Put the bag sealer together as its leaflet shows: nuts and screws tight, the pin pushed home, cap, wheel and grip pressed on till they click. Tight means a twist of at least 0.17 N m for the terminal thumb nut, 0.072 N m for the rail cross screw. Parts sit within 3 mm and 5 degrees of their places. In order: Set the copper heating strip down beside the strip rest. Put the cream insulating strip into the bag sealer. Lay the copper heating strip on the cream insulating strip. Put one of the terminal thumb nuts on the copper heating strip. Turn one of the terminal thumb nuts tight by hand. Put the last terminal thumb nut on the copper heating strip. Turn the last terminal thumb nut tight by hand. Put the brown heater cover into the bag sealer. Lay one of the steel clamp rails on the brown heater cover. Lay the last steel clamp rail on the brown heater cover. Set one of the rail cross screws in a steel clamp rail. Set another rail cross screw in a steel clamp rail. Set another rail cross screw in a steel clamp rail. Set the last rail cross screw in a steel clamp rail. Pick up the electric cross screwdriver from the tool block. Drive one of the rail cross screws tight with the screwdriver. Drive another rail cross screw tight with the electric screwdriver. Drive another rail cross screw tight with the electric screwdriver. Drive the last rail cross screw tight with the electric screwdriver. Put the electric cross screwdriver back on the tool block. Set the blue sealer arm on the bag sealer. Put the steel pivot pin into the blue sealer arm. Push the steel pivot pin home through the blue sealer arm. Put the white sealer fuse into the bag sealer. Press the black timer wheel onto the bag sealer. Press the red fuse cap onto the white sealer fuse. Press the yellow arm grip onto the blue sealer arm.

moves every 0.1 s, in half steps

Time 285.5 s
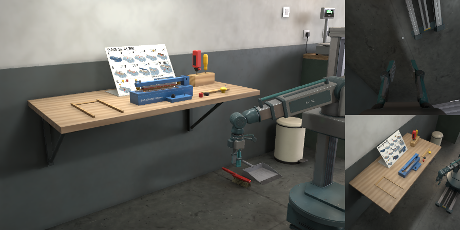C516 R582677645500600501526501403036e606612647

R500548500e500548500
R500546500e501548502
R500554500e500554500
R500554500e502556499
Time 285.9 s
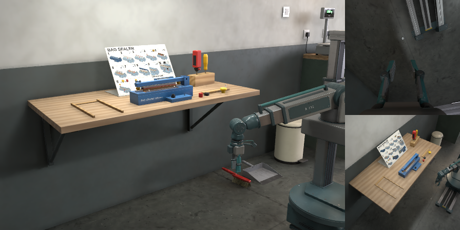C516 R582685645500600501526501403036e606619647

R500556500e500556500
R500554500e500554500
R500554500e500554500
R500556500e501556502
